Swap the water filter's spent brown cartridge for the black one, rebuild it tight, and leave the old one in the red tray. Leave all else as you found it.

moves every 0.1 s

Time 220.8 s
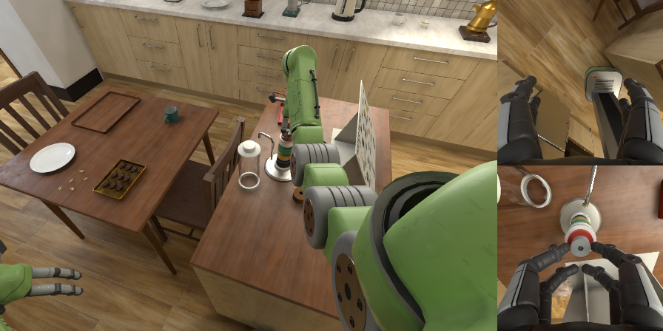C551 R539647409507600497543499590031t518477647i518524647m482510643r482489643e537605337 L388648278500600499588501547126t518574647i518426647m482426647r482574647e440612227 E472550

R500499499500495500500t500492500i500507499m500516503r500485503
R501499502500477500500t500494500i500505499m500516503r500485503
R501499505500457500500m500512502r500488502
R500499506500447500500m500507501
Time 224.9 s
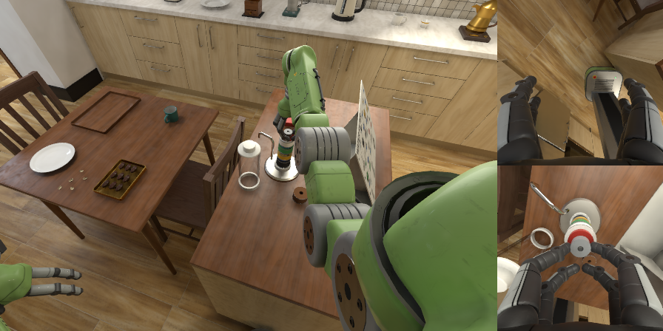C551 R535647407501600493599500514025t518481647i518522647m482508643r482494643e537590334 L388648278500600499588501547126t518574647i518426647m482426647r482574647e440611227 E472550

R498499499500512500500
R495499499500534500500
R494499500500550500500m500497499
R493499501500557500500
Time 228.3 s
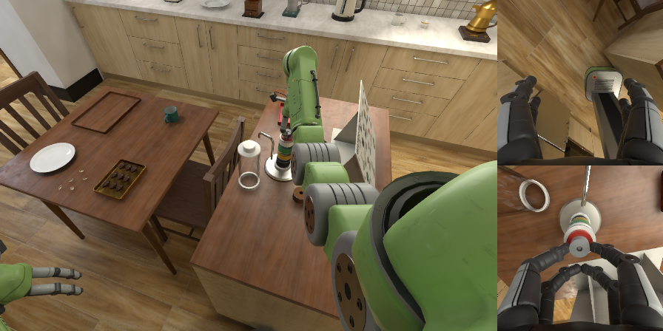C550 R539647410506600497550500587026t518479648i518521647m482508643r482494643e537605337 L388648278500600499588501547126t518574647i518426647m482426647r482574647e440611227 E472550

Rt500499500i500502500m500502500r500498500
R500500499t500499500i500503500m500503500r500497500
R500500498500499499500t500498499i500503500m500503500r500497500
R500499498500498499500t500493499i500508500m500513502r500485502
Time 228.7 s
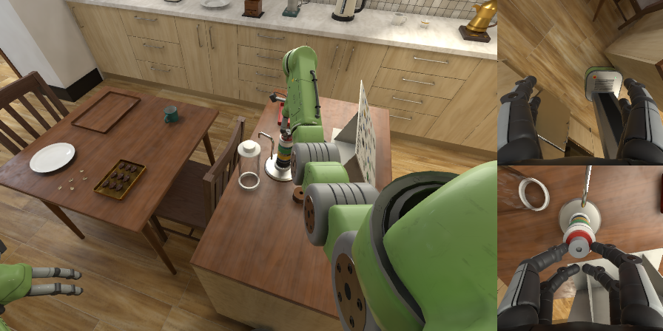C551 R539647410507600496548500588032t518476647i518524647m482511643r482491643e537604337 L388648278500600499588501547126t518574647i518426647m482426647r482574647e440611227 E472550

R500499499500494500500t501490499i500508500m500517503r500482503
R501499501500476500500t501495499i500505499m500515502r500483502
R501498503500456500500i500501499m500510501r500490501
R500498506501446500500t500502500i500499500m500505501r500495501
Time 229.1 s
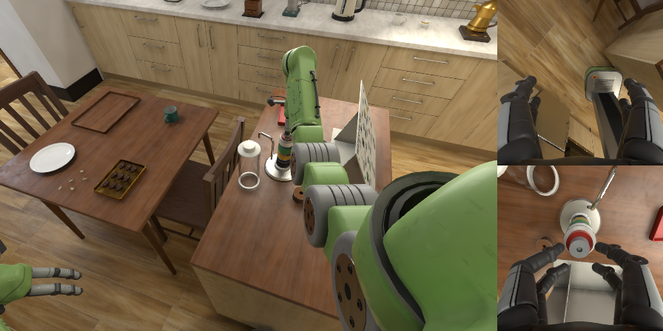C551 R539647411507600499507500600044t519469646i518530646m482528646r482473646e537604337 L388648278500600499588501547126t518574647i518426647m482426647r482574647e440611227 E472550

R498499507500444501500r500497501
R497499506500444500500
R497499505500444500500
R496499503500444500500
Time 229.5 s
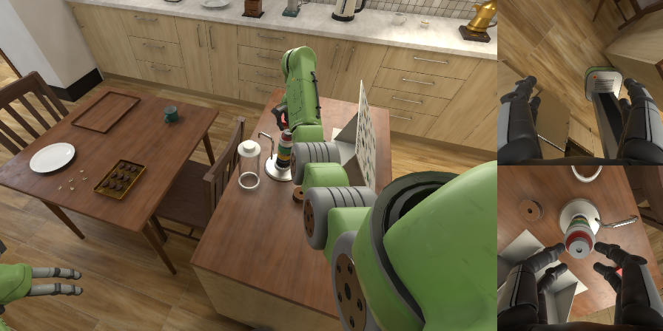C551 R538647414505600504432500573043t519470647i518529647m482529647r482471647e537604337 L388648278500600499588501547126t518574647i518426647m482426647r482574647e440611227 E472550

R495499502500444500500
R493499501500443500500
R492498501500443500500
R492498499500444501500
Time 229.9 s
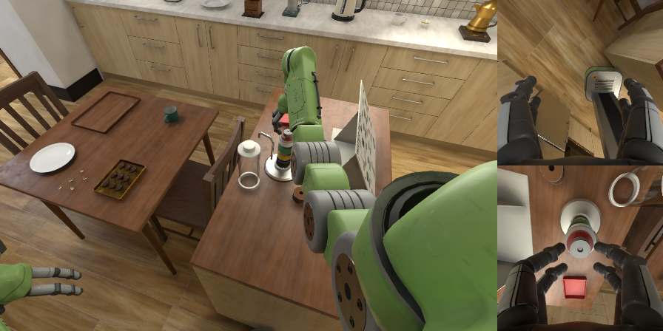C551 R535647416500600506400500499043t519470647i518529647m482529647r482471647e537603337 L388648278500600499588501547126t518574647i518426647m482426647r482574647e440611227 E472550

R492499497500444501500
R493499495501444500500
R493498494501444500500
R494499492500443500500
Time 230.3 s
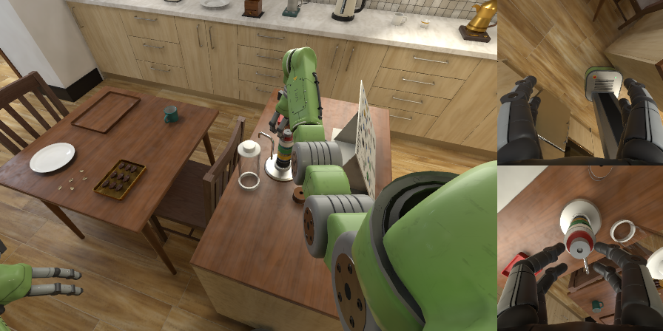C551 R532647414495600505432500426043t519470647i518529647m482529647r482471647e537602336 L388648278500600499588501547126t518574647i518426647m482426647r482574647e440611227 E472550

R495499492500443500500
R497500491500444500500
R499500490500444500500
R501499490500443500500
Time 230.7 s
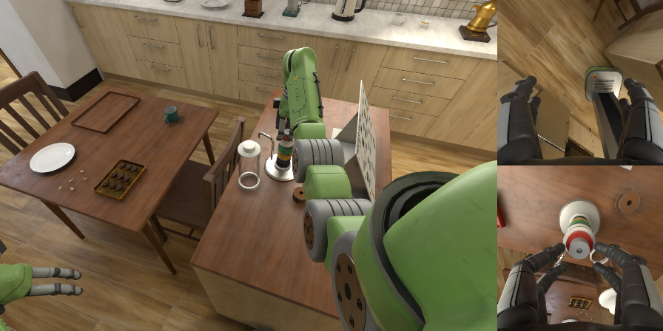C551 R531648411493600499508500400043t519470647i518529647m482529647r482471647e537600335 L388648278500600499588501547126t518574647i518426647m482426647r482574647e440611227 E472550

R502498491500443500500
R503498491500444500500
R504498491500444500500
R505499493500443500500e499490500
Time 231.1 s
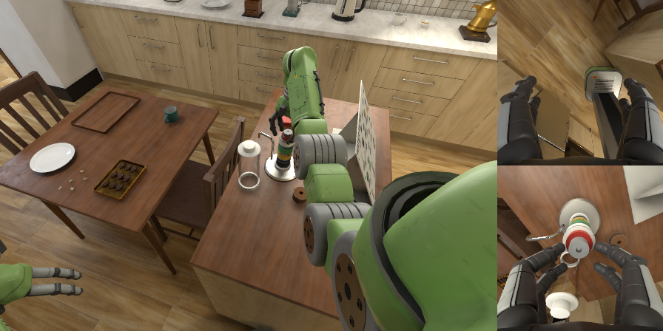C551 R533647408496600494579500438043t519470647i518529647m482529647r482471647e537596334 L388648278500600499588501547126t518574647i518426647m482426647r482574647e440611227 E472550

R507499495500443500500e499491502
R508499497500444500500
R507499498500447500500
R504499498500466500500
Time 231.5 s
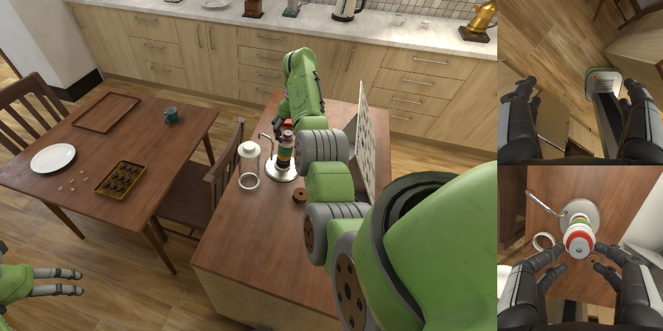C551 R536648407501600493599500511043t519470647i518529647m482529647r482471647e537593334 L388649278500600499588501547126t518574647i518426647m482426647r482574647e440612227 E472550

hold
hold
hold
Rt500506500i500494500m500494500r500506500
Rt500512500i500488500m500489500r500512500
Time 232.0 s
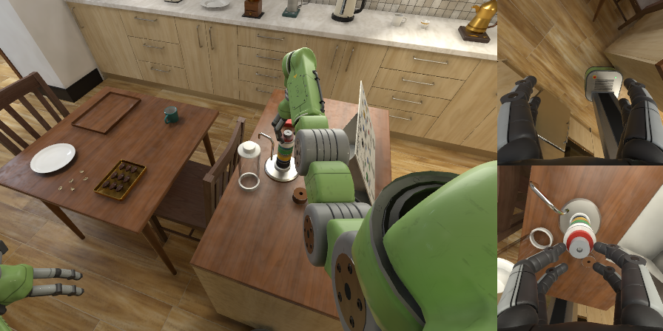C551 R536648407501600493599500515037t519474647i518527647m482527647r482473647e537592334 L388649278500600499588501547126t518574647i518426647m482426647r482574647e440612227 E472550

Rt500512500i500487500m500488500r500513500
Rt500509500m500491500
Rt500503498i500495497m500497498r500503498
Rt500506496i500490495m500494496r500505496
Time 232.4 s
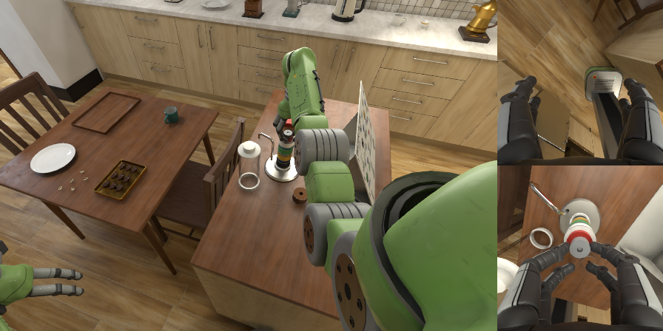C551 R536648407501600493599500515026t519479647i518521647m482517646r482484646e537592334 L388649278500600499588501547126t518574647i518426647m482426647r482574647e440612227 E472550

Rt500509496i500486494m500492496r500508496
hold
R498498499500512500500t500510497i500486496m500495499r500506499
R495498499500534500500r500503499
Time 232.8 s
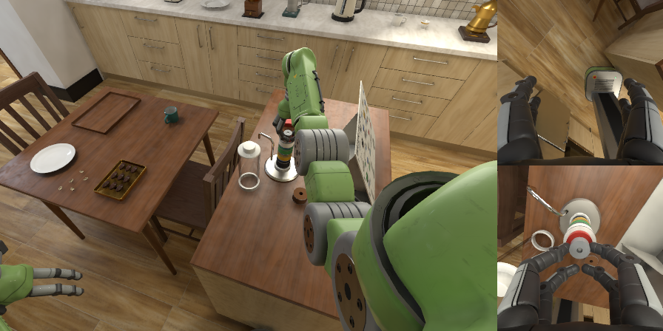C551 R535649408500600493600500502025t518480646i518520646m482509643r482492643e537592335 L388649278500600499588501547126t518574647i518426647m482426647r482574647e440612227 E472550

R493498500501550500500i500487496
R492499501501556500500
R492499503500557500500
R493498505500557500500
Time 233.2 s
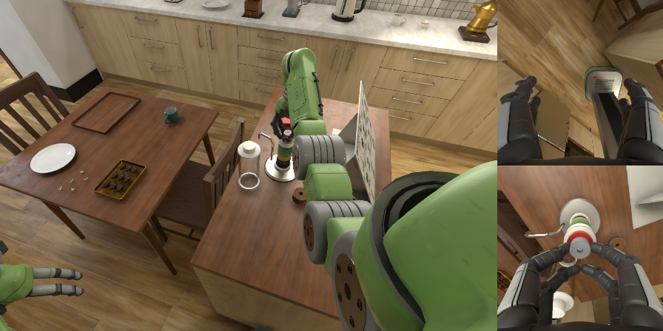C551 R532649409495600495570499429024t518480646i518521646m482508643r482493642e537597335 L388649278500600499588501547126t518574647i518426647m482426647r482574647e440612227 E472550

R495498505500557500500
R496499506500557500500
R498499506500557500500
R500499505501557500500
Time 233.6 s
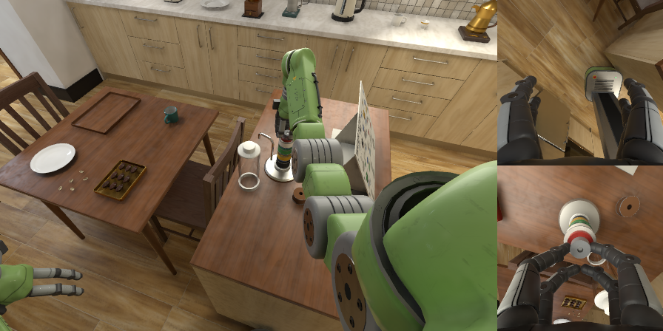C551 R531649412493600500495499400024t518480646i518521647m482508643r482493642e537600336 L388649278500600499588501547126t518574647i518426647m482426647r482574647e440612227 E472550

R501498505501557500500
R503498505500557500500
R504498504500557500500
R505498503500557500500
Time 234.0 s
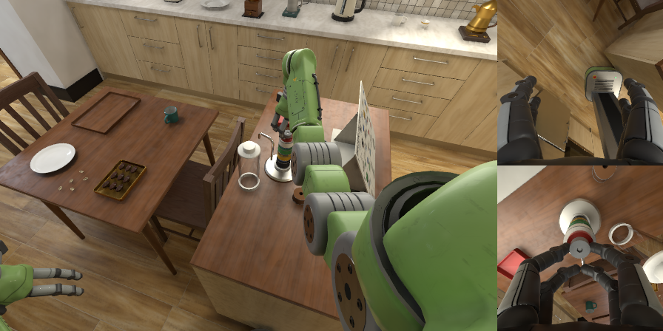C551 R532649414495600505423499436024t518480647i518520646m482508643r482493642e537603336 L388649278500600499588501547126t518574647i518426647m482426647r482574647e440612227 E472550

R506498502500557500500
R507498500500558499500
R508498499500558499500
R507498498501557500500
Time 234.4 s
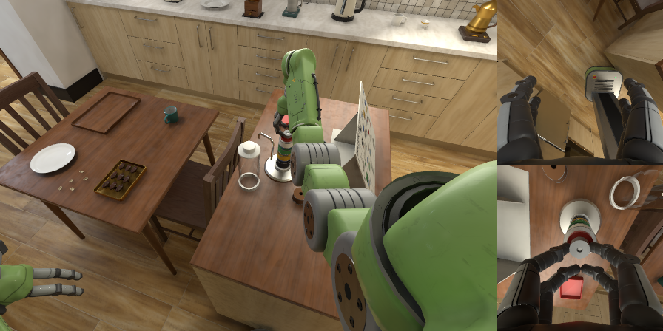C551 R536649415501600506401500514024t518480647i518520646m482508643r482493642e537604336 L388649278500600499588501547126t518574647i518426647m482426647r482574647e440612227 E472550

R507498496501557500500
R507498494500557500500
R507499493500557500500
R506499492500557500500
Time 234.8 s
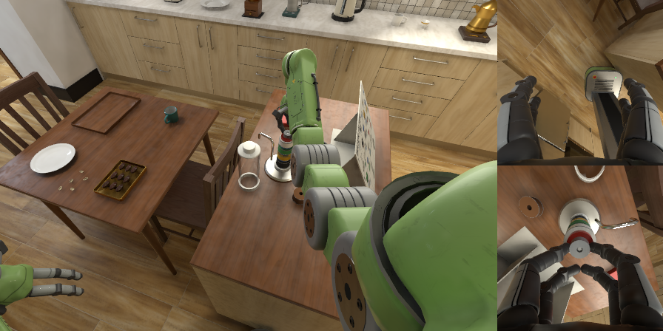C551 R538649414505600504443499582023t518480646i518520646m482508643r482493642e537605336 L388649278500600499588501547126t518574647i518426647m482426647r482574647e440612227 E472550

R504498490500557500500
R502498490500557500500t500511497i500486496m500498500r500502500
R500498490500557500500
R498498491500557500500
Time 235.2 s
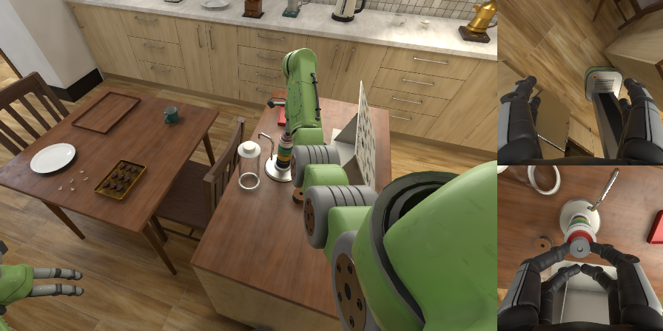C551 R539648410507600499523499597024t518480647i518520647m482508643r482493642e537606336 L388649278500600499588501547126t518574647i518426647m482426647r482574647e440612227 E472550

R498499493500545500500
R499499496500522500500
R500499498500506500500
hold
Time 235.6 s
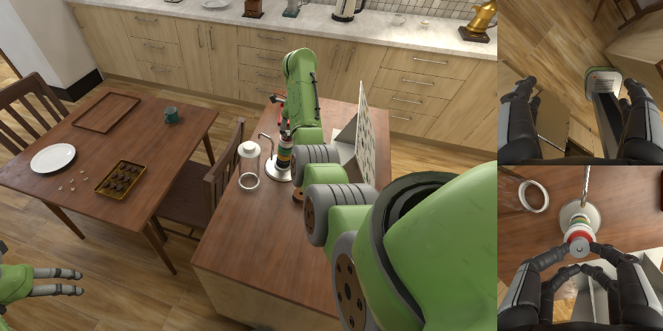C551 R539648410506600497551499586024t518480647i518520647m482508643r482493643e537605337 L388649278500600499588501547126t518574647i518426647m482426647r482574647e440612227 E472550

hold
R500499498500499500500t500506498i500492498r500501500
Rt500501500i500500501m500499500r500501500
R500500499500499500500t500499500i500501500m500501500r500499500
R500500498500499500500t500498500i500502500m500502500r500498500
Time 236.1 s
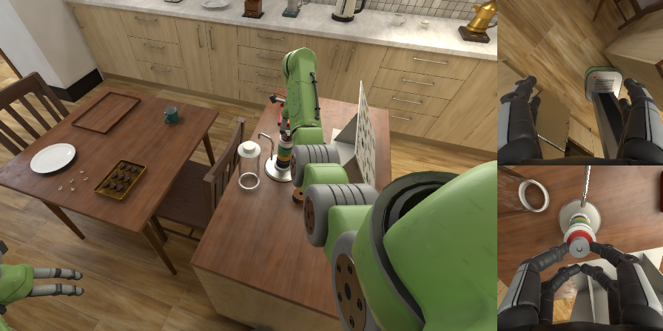C551 R539648410506600497550499587027t518478648i518521647m482508643r482493643e537605337 L388649278500600499588501547126t518574647i518426647m482426647r482574647e440612227 E472550

R500500498500499500500t500498499i500502499m500503500r500497500
R500499498500498500500t500498500i500503500m500504500r500496500
Rt500493500i500509500m500514502r500486502
R500499499500495500500t500493500i500512500m500517503r500483503
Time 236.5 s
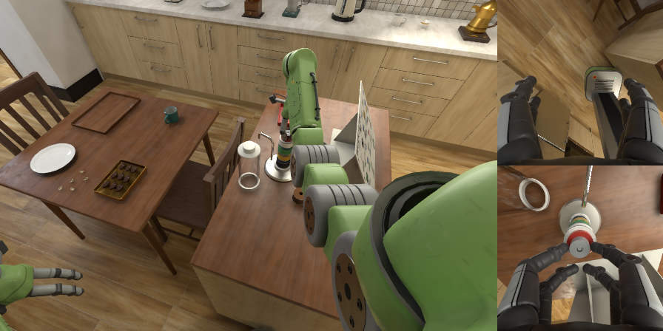C551 R539649409506600497548500588034t518475647i518525647m482513644r482488643e537606336 L388649278500600499588501547126t518574647i518426647m482426647r482574647e440612227 E472550

R501500502500477500500t500495500i500507500m500515503r500485503
R502500505500456500500i500501500r500490502
R501499506500446500500m500504501
R499499506500444500500t500500499m500502500
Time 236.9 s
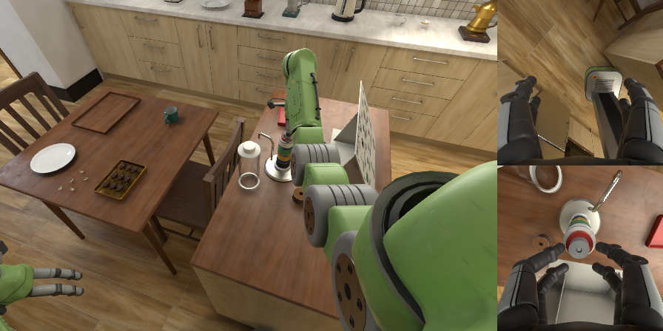C551 R539649412507600500498500600045t518470647i518531647m482528647r482472646e537605337 L388649278500600499588501547126t518574647i518426647m482426647r482574647e440612227 E472550

R497498506500443500500
R495498506500443500500m500501500r500499500
R494498504501443500500
R494499503501443500500
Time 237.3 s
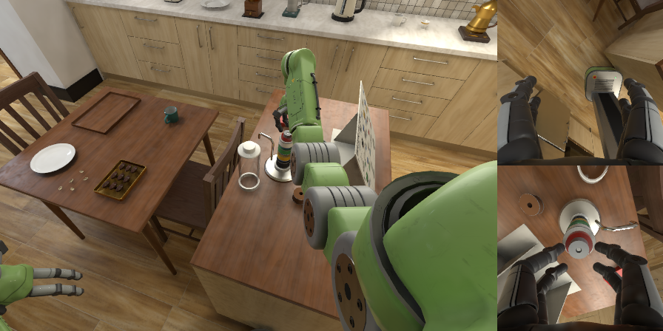C551 R537649415504600505424500565044t518470646i518530647m482529647r482471646e537604336 L388649278500600499588501547126t518574647i518426647m482426647r482574647e440612227 E472550

R494498501500444500500
R493498500500444500500
R492498498500443500500
R491498497500443500500
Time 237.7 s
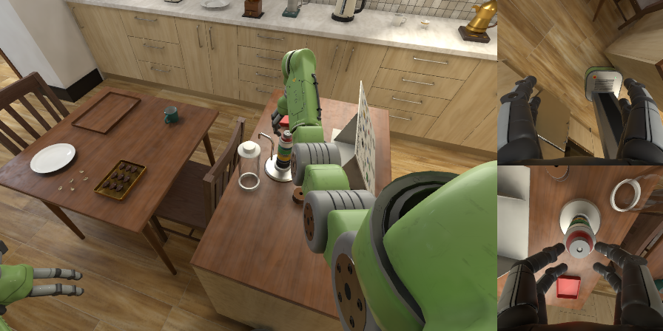C551 R535649416499600507401500488044t518470646i518530647m482529647r482471646e537604336 L388649278500600499588501547126t518574647i518426647m482426647r482574647e440612227 E472550

R492498495500444500500
R494498494500443500500
R495499493500443500500
R495499491500443500500
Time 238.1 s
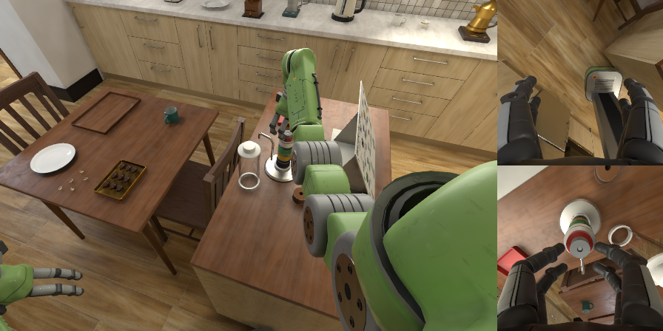C551 R532648414495600504441500419044t518470646i518530647m482529647r482471646e537602336 L388649278500600499588501547126t518574647i518426647m482426647r482574647e440612227 E472550

R497499490500443500500
R499499490500443500500
R501499491500443500500e500494501
R502498491500444500500e500494502
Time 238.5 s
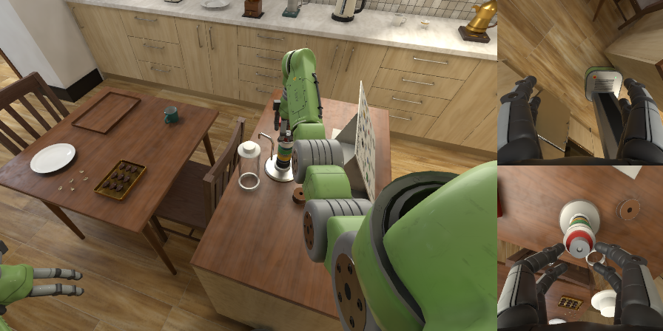C551 R531648411494600499520500402044t518470646i518530647m482529647r482471646e537600335 L388649278500600499588501547126t518574647i518426647m482426647r482574647e440612227 E472550

R503499491499444500500
R505499491500443500500
R506500493500443500500
R507498495500443500500
